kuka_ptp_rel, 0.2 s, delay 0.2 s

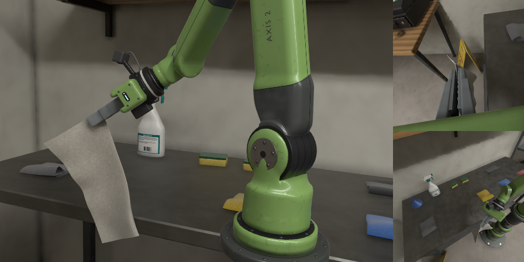R joints -62 4 139 92 41 36, 58 394 215, -22 79 -57, 96 27 0, 3. Camera -559 -68 344, 92 34 -18, 35 -93 4

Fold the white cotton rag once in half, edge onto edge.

PTP_REL {A1 0.00, A2 3.93, A3 2.24, A4 7.51, A5 2.04, A6 -10.58}
GRIP(5.8)
